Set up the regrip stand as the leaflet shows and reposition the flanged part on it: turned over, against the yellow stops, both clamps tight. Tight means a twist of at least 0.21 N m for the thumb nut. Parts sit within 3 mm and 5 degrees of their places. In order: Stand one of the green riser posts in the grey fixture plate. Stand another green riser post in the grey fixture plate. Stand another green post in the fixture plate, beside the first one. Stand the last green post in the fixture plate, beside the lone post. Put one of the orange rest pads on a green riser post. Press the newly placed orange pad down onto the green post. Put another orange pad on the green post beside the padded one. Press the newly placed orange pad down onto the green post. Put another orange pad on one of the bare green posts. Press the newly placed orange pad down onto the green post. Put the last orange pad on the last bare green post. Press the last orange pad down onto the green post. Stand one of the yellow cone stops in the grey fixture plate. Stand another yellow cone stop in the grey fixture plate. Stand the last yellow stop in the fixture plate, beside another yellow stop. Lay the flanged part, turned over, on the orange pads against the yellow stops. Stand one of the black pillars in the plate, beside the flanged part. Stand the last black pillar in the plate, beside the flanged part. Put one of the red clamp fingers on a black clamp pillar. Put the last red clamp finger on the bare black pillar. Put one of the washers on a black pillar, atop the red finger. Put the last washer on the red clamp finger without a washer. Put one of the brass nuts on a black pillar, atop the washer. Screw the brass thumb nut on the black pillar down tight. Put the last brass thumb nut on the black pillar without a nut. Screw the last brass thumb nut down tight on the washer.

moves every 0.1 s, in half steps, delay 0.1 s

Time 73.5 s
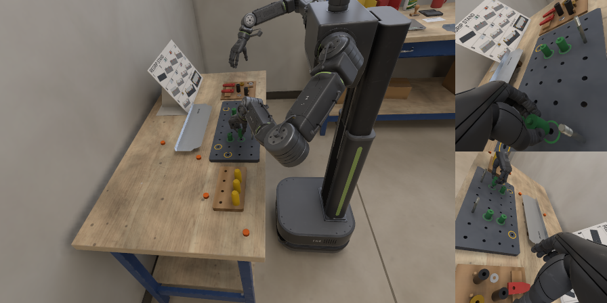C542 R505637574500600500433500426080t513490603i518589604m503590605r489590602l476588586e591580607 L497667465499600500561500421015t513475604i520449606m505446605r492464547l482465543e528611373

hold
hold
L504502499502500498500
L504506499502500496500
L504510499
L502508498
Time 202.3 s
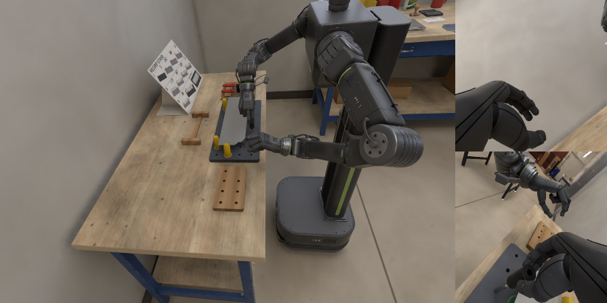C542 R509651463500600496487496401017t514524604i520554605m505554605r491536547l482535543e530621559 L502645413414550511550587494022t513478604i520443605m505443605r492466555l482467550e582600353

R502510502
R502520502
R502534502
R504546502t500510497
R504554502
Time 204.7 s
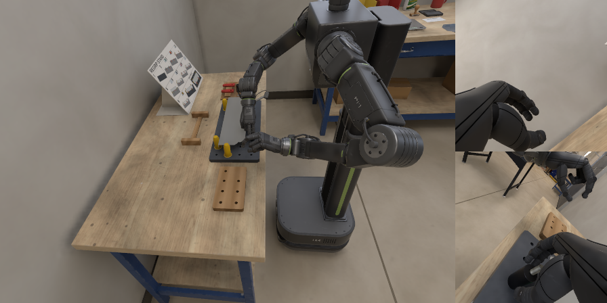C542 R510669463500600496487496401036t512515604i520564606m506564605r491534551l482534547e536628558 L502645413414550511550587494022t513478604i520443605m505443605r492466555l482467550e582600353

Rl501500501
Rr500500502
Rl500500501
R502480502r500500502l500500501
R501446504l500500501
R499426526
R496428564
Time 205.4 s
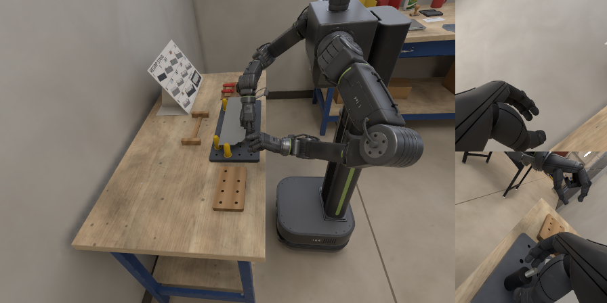C542 R509665463500600496487496401038t513514604i520564606m506565605r491534555l482533549e535627558 L502645413414550511550587494022t513478604i520443605m505443605r492466555l482467550e582600353

R493450602
R489474628502500500500
R490492642
R489502646
R489506646
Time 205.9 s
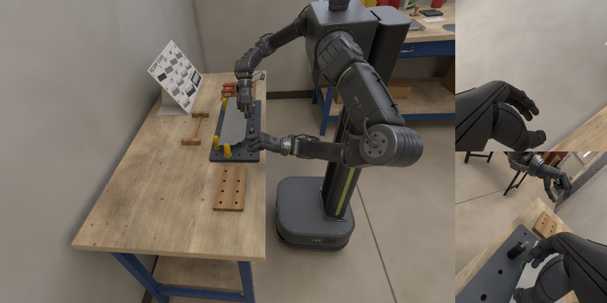C542 R507657485499600497487497401038t513514604i520564606m505565605r491534555l482533549e539619574 L502645413414550511550587494022t513478604i520443605m505443605r492466555l482467550e582600353

R489508646502500498500
R489508646
R489508646
R489506646502500500500
R487506646e560456550
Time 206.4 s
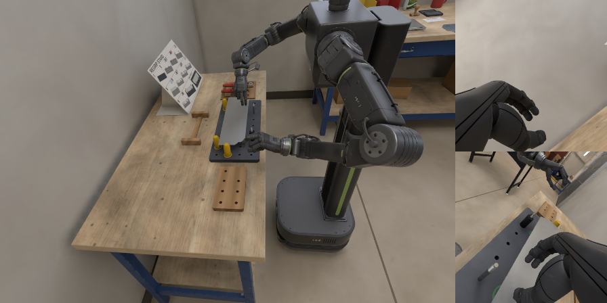C542 R505658515500600497487497401038t513514604i520564606m505565605r491534555l482533549e554612592 L502645413414550511550587494022t513478604i520443605m505443605r492466555l482467550e581600353

R487506646504500501500
R487506646
R489506646
R489506644
R489506644502500500500
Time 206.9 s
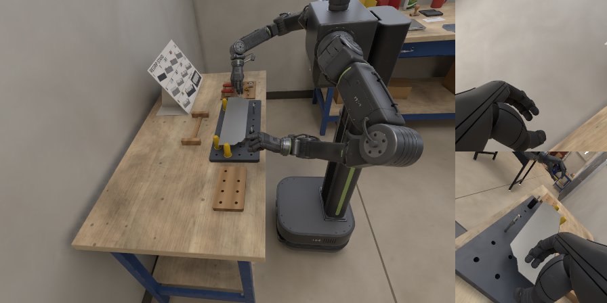C542 R502660541500600498487498401038t513514604i520564606m505565605r491534555l482533549e566604601 L502645413414550511550587494022t513478604i520443605m505443605r492466555l482467550e581600353

R489506644
R490506636
R490504622504500501500
R494502592
R497500554
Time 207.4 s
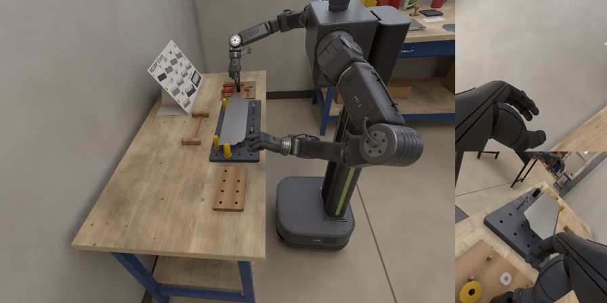C542 R499661572499600499487499401038t513514604i520564606m505565605r491534555l482533549e571601603 L503645413414550511550587494022t513478604i520443605m505443605r492466555l482467550e581600353

hold
hold
R502500500
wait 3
R500500498
R501500496
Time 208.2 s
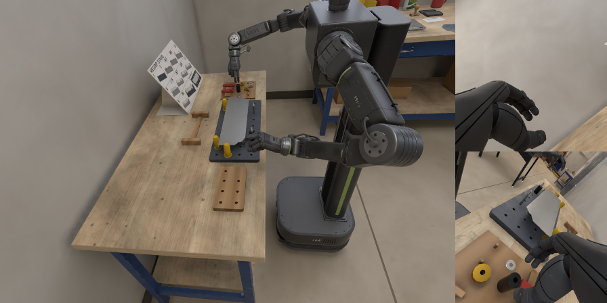C542 R499661577499600500487500401038t513514604i520564606m505565605r491534555l482533549e571601603 L502645413414550511550587494022t513478604i520443605m505443605r492466555l482467550e581600353

hold
hold
hold
R504522501e492500499
R504544501e491512495
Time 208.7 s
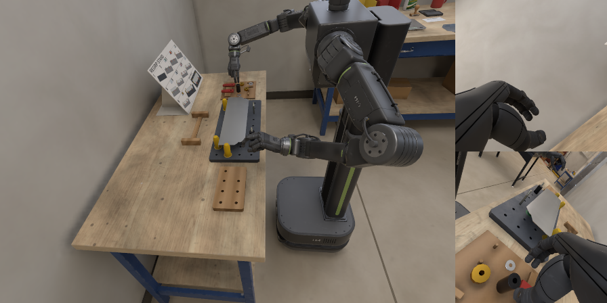C542 R499661577499600500487500401038t513514604i520564606m505565605r491534555l482533549e571601603 L502645413414550511550587494022t513478604i520443605m505443605r492466555l482467550e581600353

R502556500
R502552500500500500500
R502536500
hold
hold
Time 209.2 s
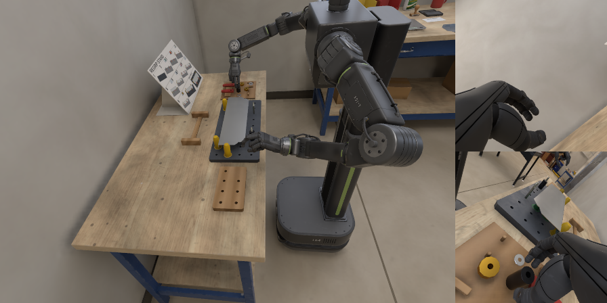C542 R499671577500600500487500401038t513514604i520564606m505565605r491534555l482533549e569604602 L502645413414550511550587494022t513478604i520443605m505443605r492466555l482467550e581600353

R502500498
hold
hold
Rt500505500i500494500m500495500l501499501
hold
Rt500505500i500494500m500495500
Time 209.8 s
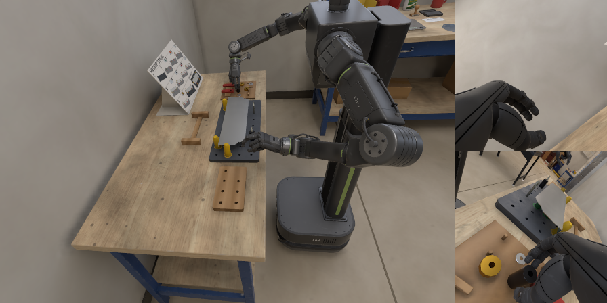C542 R499671577500600500487500401033t513516604i520561606m505562605r491534555l482533550e569604601 L502645413414550511550587494022t513478604i520443605m505443605r492466555l482467550e581600353

Rt500504500i500494500m500495500
Rt500504500i500494500m500495500
Rt500504500i500494500m500495500
Rt500504500i500494500m500495500
Rt500504500i500499500m500495500
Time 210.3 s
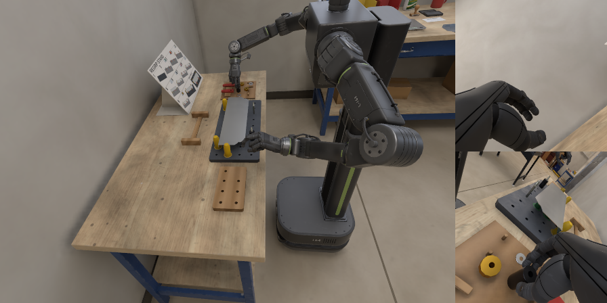C542 R499671577500600500487500401019t513522605i520553606m505555605r491534555l482532550e569604602 L503645413414550511550587494022t513478604i520443605m505443605r492466555l482467550e581600353

Rt500501499i500497499m500499499
Rt500506498i499496498m500498498r500500499l500500499
Rt501511497i499493498m500496498r500500497l500500498
hold
R502484500l501500498
R502458498m499495498r500500498l501501498
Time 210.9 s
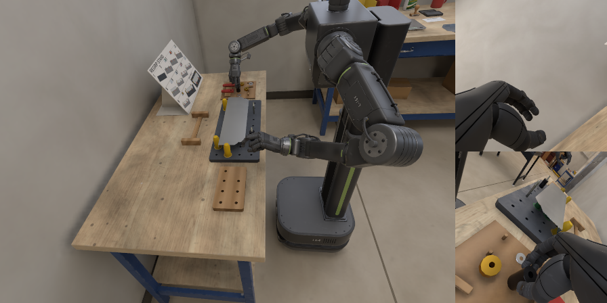C542 R499671577500600500487500401016t513523604i520551605m506553605r491534554l482533549e569604602 L502645413414550511550587494022t513478604i520443605m505443605r492466555l482467550e581600353

R504436488t501511497r500500498
R508424473r500500498l500500498
R517428444t501512497i499494498r500500498l500500498
R526442411r500500498
R533454383r500501498l500500498
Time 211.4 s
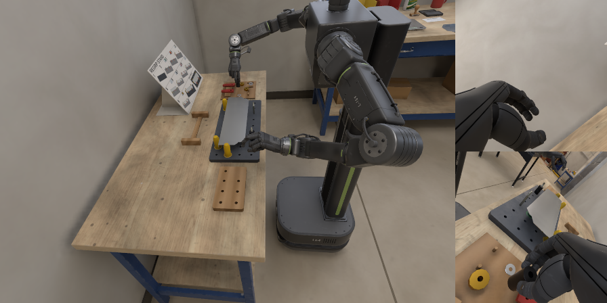C542 R500660573499600500487500401016t513523604i520551606m505553605r492534550l482533546e571600604 L502645413414550511550587494022t513478604i520443605m505443605r492466555l482467550e581600353

R535462369
R538464364e492496499
R538464364r500501499l500501499e482500496
R538464364
R538464362
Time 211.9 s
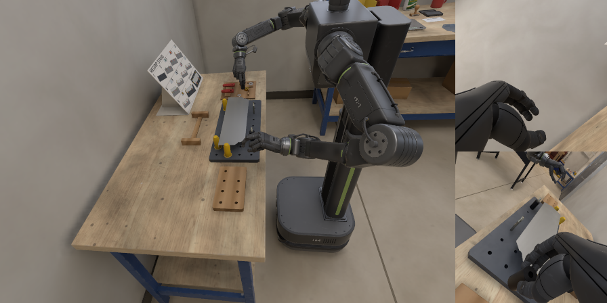C542 R506652548499600501487501401016t513524604i521551606m505553605r492535548l482533544e572598604 L502645413414550511550587494022t513478604i520443605m505443605r492466555l482467550e581600353

R538464362
R538464364i498493498r500501499l500501499
R534482379
R529512405
R520528438
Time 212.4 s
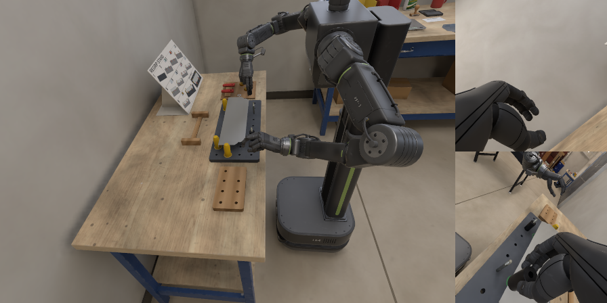C542 R513646523500600501487501401016t512524604i520551606m505553605r492536547l482535543e562603600 L502645413414550511550587494022t513478604i520443605m505443605r492466555l482467550e581600353

R512524467
hold
hold
hold
hold
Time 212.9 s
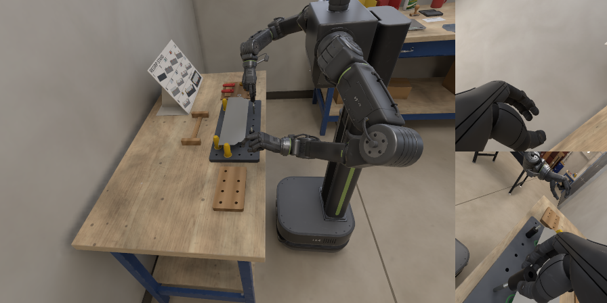C542 R516650512500600500487500401016t512524604i520551606m505553605r492536547l481535542e558607596 L502645413414550511550587494022t513478604i520443605m505443605r492466555l482467550e581600353

R504502502498500500500
R504504502496500498500
R506506503
R506506503496500498500
hold
R504502501
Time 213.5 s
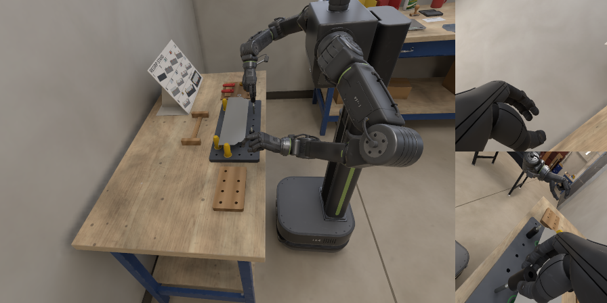C542 R516651512501600498487499401016t512524604i520551606m505553605r492536547l481535542e559607597 L502645413414550511550587494022t513478604i520443605m505443605r492466555l482467550e581600353

R502500500498500500500
hold
hold
hold
R502500500
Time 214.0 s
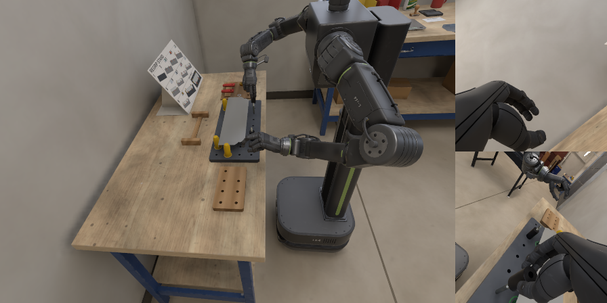C542 R516651512501600497487497401016t512524604i520551606m505553605r492536547l481535542e560608597 L502645413414550511550587494022t513478604i520443605m505443605r492466555l482467550e581600353

hold
R502502498
R502504498
R502508500
R502514500
R502528500
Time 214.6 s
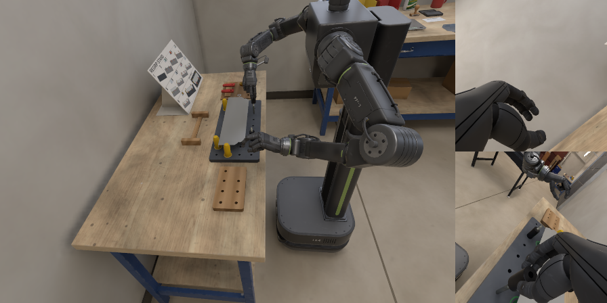C542 R516652512501600497487497401016t512524604i520551606m505553605r492536547l481535542e560608597 L502645413414550511550587494022t513478604i520443605m505443605r492466555l482467550e581600353

R504542501
R504550501
R502554500
R502556500
R502554500e501514492
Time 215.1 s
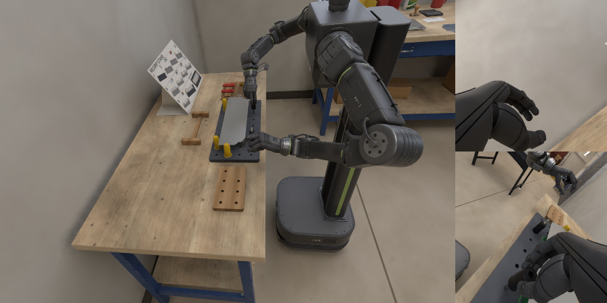C542 R516662512502600497487497401016t512524604i520551606m505553605r492536547l481535542e561611596 L502645413414550511550587494022t513478604i520443605m505443605r492466555l482467550e581600353

R502542500
R504526501
R504512501
hold
R502500500
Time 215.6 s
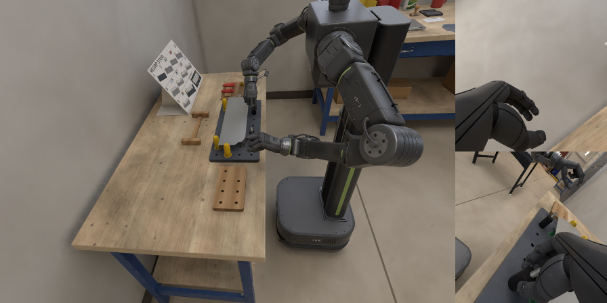C542 R516669512502600497487497401016t512524604i520551606m505553605r492536547l481535542e561614594 L502645413414550511550587494022t513478604i520443605m505443605r492466555l482467550e582600353

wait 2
Rt501506499i500497499m500497499
Rt499500500i500499500m500499500
Rt500499500i500501500m500501500
Rt500499500i500502500m500502500
R502500502t500498500i500503500m500503500
Rt500498500i500503500m500503500
Rt501492500i500511500m500508500r500499503l501498502
R502500500i500511500m500508500l501498505
Rt501495500r500499506l500499503
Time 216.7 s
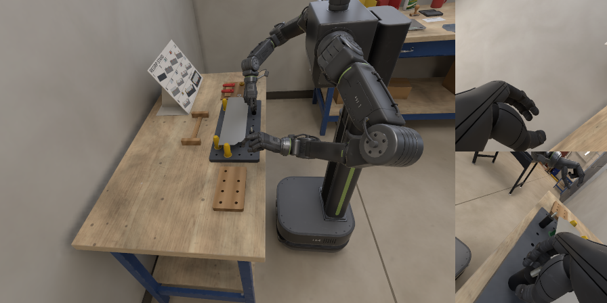C542 R516669512501600497487497401030t512517604i520559606m505560605r492535548l482534543e561614594 L502645413414550511550587494022t513478604i520443605m505443605r492466555l482467550e582600353

Rr500499504l500501504
Rr500500503l500500503
Rr500500502l500499503
hold
Rr500500501
R500482500r500499501
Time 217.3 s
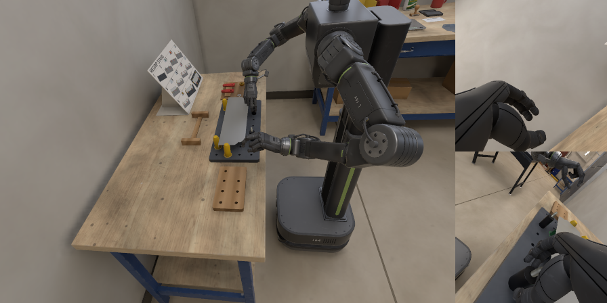C542 R516669512501600497487497401038t513514604i520565606m505564605r492534554l482533549e561614594 L502645413414550511550587494022t513478604i520443605m505443605r492466555l482467550e582600353

R498450500l501500501
R475432493
R440438482502500500500
R403456471
R382474462502500502500
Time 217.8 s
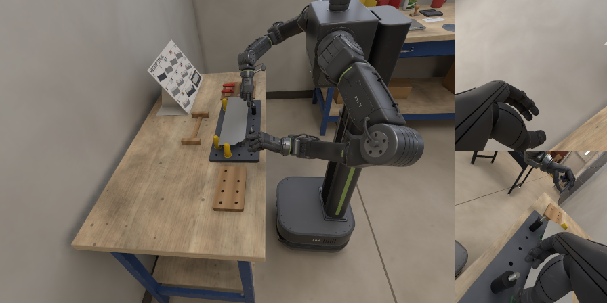C542 R513661511501600497487498401038t513514604i520565606m505564605r492534555l482532550e558612594 L503645413414550511550587494022t513478604i520443605m505443605r492466555l482467550e582600353

R372484459502500502500
R370490459504500502500
R374500461
R380516464503500504500
R403538471
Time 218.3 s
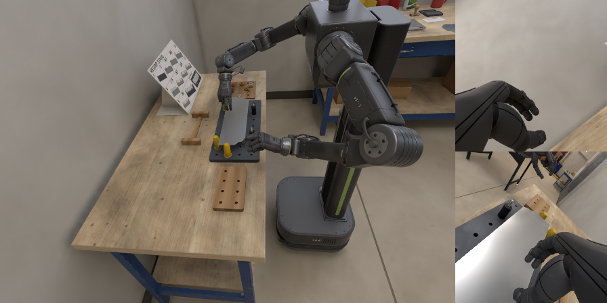C542 R484658503502600499487500401038t513514604i520565606m505564605r492534555l482532550e539613579 L502645413414550511550587494022t513478604i520443605m505443605r492466555l482467550e582600353

R440562482
R475564493e490520468
R500546498e500514488
R508522501
R510506501
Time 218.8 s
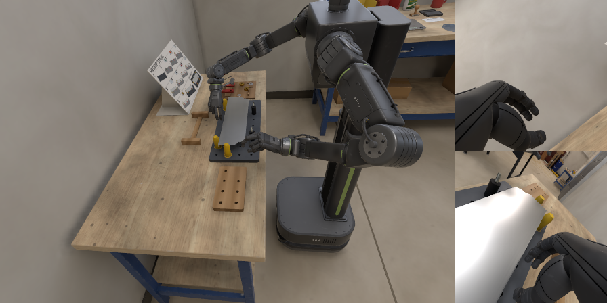C542 R474668499500600500487500401038t513514604i520565606m505564605r492534555l482532550e533616568 L502645413414550511550587494022t513478604i520443605m505443605r492466555l482467550e581600353

R508502501
hold
R504500501
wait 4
R503498504
hold
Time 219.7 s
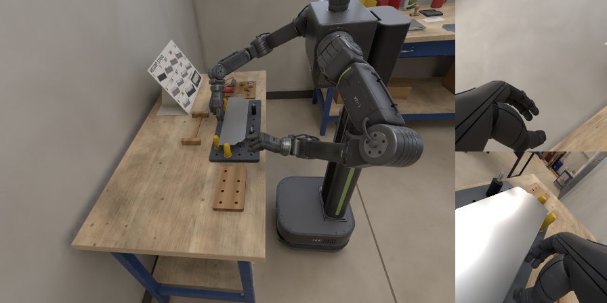C542 R475668499500600500487500401038t513514604i520565606m505564605r492534555l482532550e533617569 L502645413414550511550587494022t513478604i520443605m505443605r492466555l482467550e581600353

hold
hold
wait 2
R504498501
R506498501
hold
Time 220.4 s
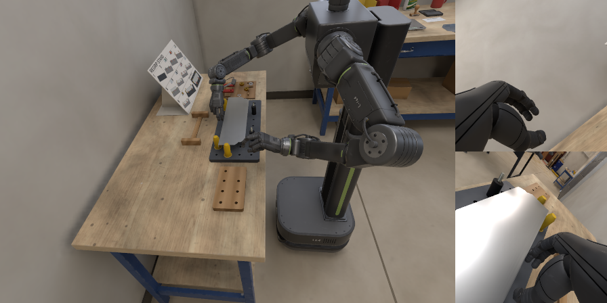C542 R475668500500600500487500401038t513514604i520565606m505564605r492534555l482532550e533617569 L502645413414550511550587494022t513478604i520443605m505443605r492466555l482467550e581600353

R506500501
hold
hold
Ri500500499
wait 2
R504498501
hold
R506498501
hold
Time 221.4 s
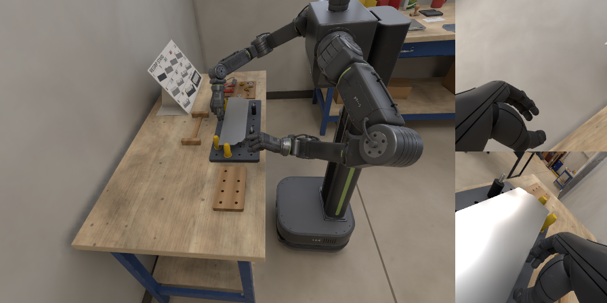C542 R476668500500600500487500401038t513514604i520564605m505564605r492534555l482532550e534617569 L502645413414550511550587494022t513478604i520443605m505443605r492466555l482467550e581600353

hold
Ri500500501
hold
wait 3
R500500502
R498500502
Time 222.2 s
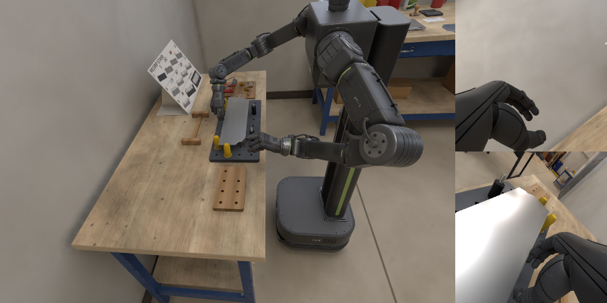C542 R476668500500600500487500401038t513514604i520565606m505564605r492534555l482532550e534617570 L502645413414550511550587494022t513478604i520443605m505443605r492466555l482467550e581600353

R498498502i501500499
hold
R500498502
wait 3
R496496501t500498500i499502500m500502500
R492490503
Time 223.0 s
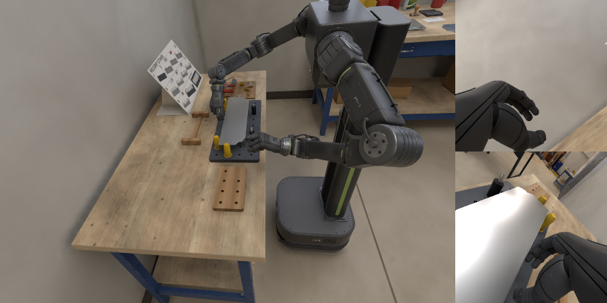C542 R476668500500600500487500401038t513514604i520565605m505564605r492534555l482532550e534617569 L502645413414550511550587494022t513478604i520443605m505443605r492466555l482467550e581600353

R491462509
R497434522
R507434557
R516454597
R520478628
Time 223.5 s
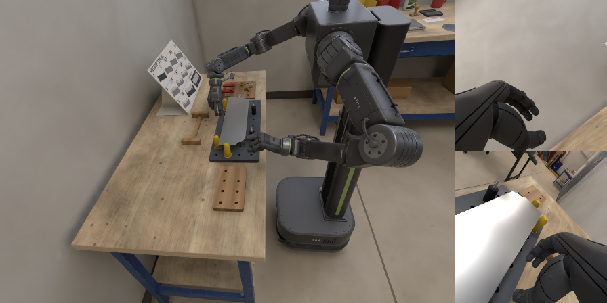C542 R474660503499600500487500401041t513512604i519566605m505566605r492534555l482532550e533614572 L502645413414550511550587494022t513478604i520443605m505443605r492466555l482467550e581600353

R520492642e555478574
R521498646
R521500646
R523500646
R523500646
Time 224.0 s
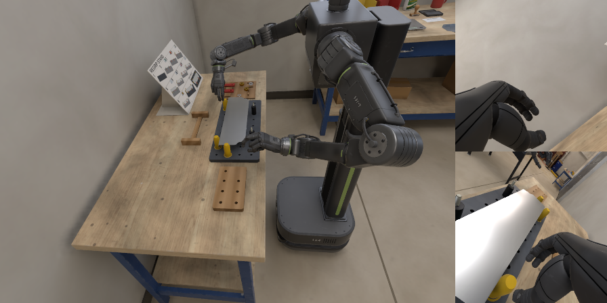C542 R478658530499600500487500401041t513512604i519566605m505566605r492534555l482532550e545610587 L502645413414550511550587494022t513478604i520443605m505443605r492466555l482467550e581599353

R523500646
R522500644e540468537
R522502644e532466532
R520510638e523466525
R518534609e513484512
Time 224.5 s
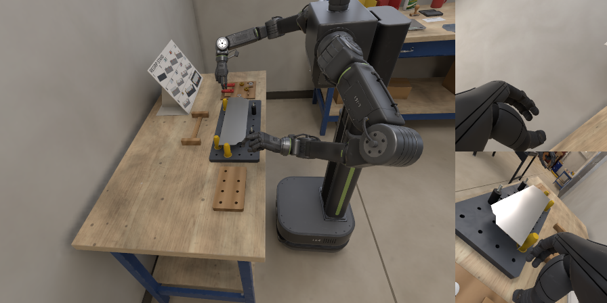C542 R482658560499600500487500401041t513512604i519566605m505566605r492534555l482532550e555605595 L503645413414550511550587494022t513478604i520443605m505443605r492466555l482467550e581600353

R513552574
R509546541
R504528517502502500500
hold
hold
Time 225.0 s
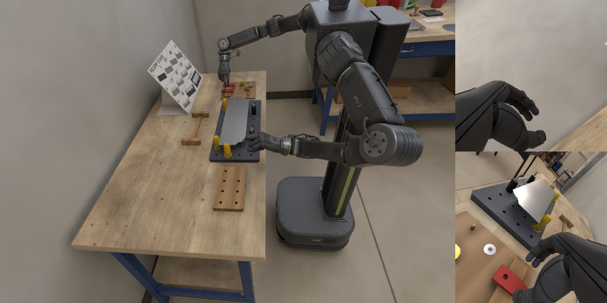C542 R484666576500600500487500401041t513512604i519566605m505566605r492534555l482532550e556604596 L502645413414550511550587494022t513478604i520443605m505443605r492466555l482467550e581600353

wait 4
R500498498
hold
hold
hold
R502522498
R502546498
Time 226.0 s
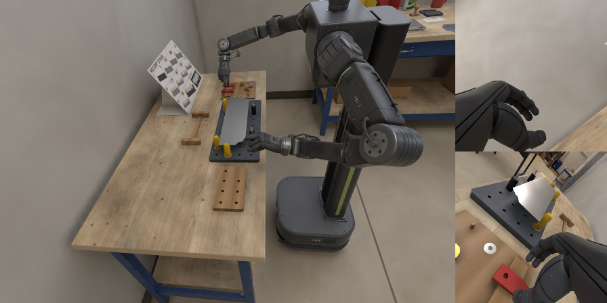C542 R484666575499600500486500401041t513512604i519566605m505566605r492534555l482532550e556604596 L502645413414550511550587494022t513478604i520443605m505443605r492466555l482467550e581600353

R502558500
R502552500500502500500
R502536500
hold
hold
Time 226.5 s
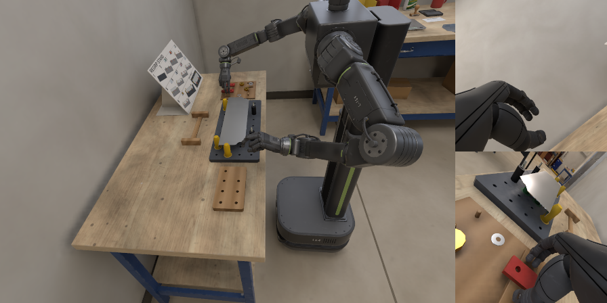C542 R484676575500600500486500401041t513512604i519566605m505566605r492534555l482532550e554608594 L502645413414550511550587494022t513478604i520443605m505443605r492466555l482467550e581600353

hold
Rm501500500
hold
Rt500506500i500496500m500495500
Rt500505500
Rt500505500i500496500
Rt500505500i500496500m500495500
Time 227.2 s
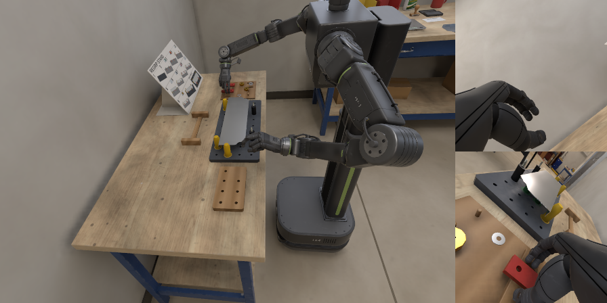C542 R484676575499600500486500401038t513513605i519564605m505564605r492534555l482532550e554609593 L503645413414550511550587494022t513478604i520443605m505443605r492466555l482467550e581600353

Ri500496500m500495500
Rt500505500i500496500
Rt500506500i500497500m500501500
Ri500496501
Rt500507499
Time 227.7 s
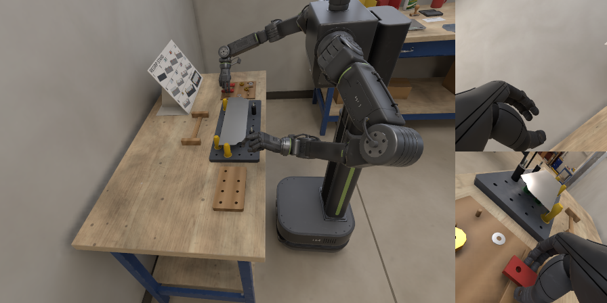C542 R484676576500600501486501401029t512516605i519558605m505558605r492534555l482532550e554609593 L503645413414550511550587494022t513478604i520443605m505443605r492466555l482467550e581600353

Rt500507499i500495500
Rt500504499i500497499m500499500
Rt501510498i500494498m500495499r500500499l500501499
Rt502517495i499491497m500492497r500500497l500500498
Rt503519495i499490497m500492497
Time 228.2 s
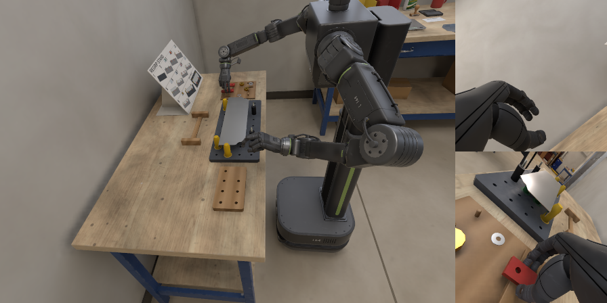C542 R484676575500600500486500401026t512519605i520556606m505559605r492534555l482533550e554609593 L503645413414550511550587494022t513478604i520443605m505443605r492466555l482467550e581600353

R502486498i498489497l501500498
R502462498r500500498l501500498e504478513
R504436488r500500498
R507424475r500500498l500500498
R513428445
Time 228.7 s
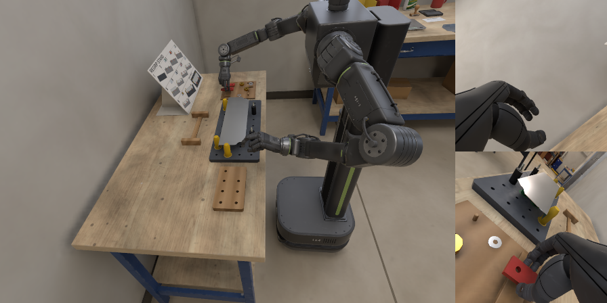C542 R484672575500600500486500401023t512521604i520556605m505557604r492533551l483533547e555606595 L502645413414550511550587494022t513478604i520443605m505443605r492466555l482467550e581600353

R519442414r500500498l500500498
R523458386
R527470368498498500500
R528478360i499489497r499501499l500501499e492498497
R530482359
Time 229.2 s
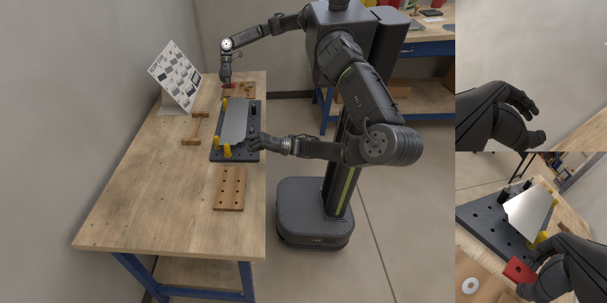C542 R487661558499600501486501401023t512521604i519556605m505557604r492533549l482533545e558602598 L503645413414550511550587494022t513478604i520443605m505443605r492466555l482467550e582600353

R531484357
R531484357
R531484357r500501499l500501499
R529484357
R531484357e443516456
